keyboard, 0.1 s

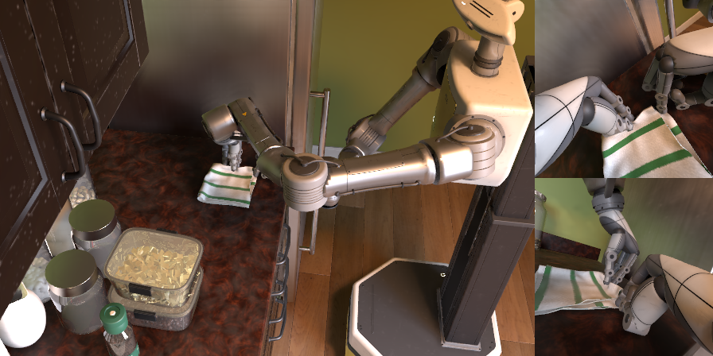R -24 1170 1268, -65 74 16, -50 -58 64, 0, tips 22 48 87, 20 44 131, 7 47 80, -11 43 71. L -90 1156 1282, -1 99 -13, -15 -13 -98, 0, tips 17 -44 135, 26 -56 136, 7 -53 136, -11 -51 132. Camera 2099, 1 69 73, 100 -1 0

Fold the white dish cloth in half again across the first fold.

L> thumb 0 2 2 index 0 -1 1 middle 0 -2 1
